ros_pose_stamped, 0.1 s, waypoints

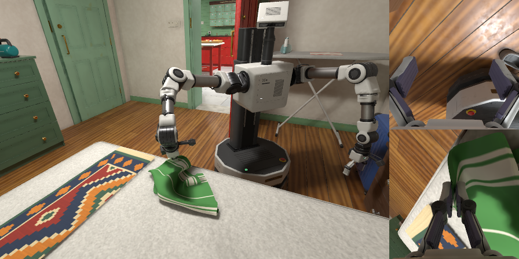R 315 -668 578, -50 19 -84, 85 -5 -52, 4. L 563 248 407, 0 0 -100, 0 -100 0, 96. Camera 1101 -828 1122, -85 29 -45, 33 94 -3
right_pose: {position: {x: 0.3147, y: -0.6682, z: 0.5778}, orientation: {x: -0.711, y: -0.645, z: 0.129, w: 0.249}}
right_gripper: {position: 0.0040}
left_pose: {position: {x: 0.5633, y: 0.2479, z: 0.4074}, orientation: {x: -1.000, y: 0.000, z: 0.000, w: 0.002}}
left_gripper: {position: 0.0960}

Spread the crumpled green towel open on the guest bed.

right_pose: {position: {x: 0.3280, y: -0.6677, z: 0.6103}, orientation: {x: -0.721, y: -0.641, z: 0.123, w: 0.234}}
right_gripper: {position: 0.0000}
left_pose: {position: {x: 0.5628, y: 0.2477, z: 0.4070}, orientation: {x: -1.000, y: 0.000, z: 0.000, w: 0.001}}
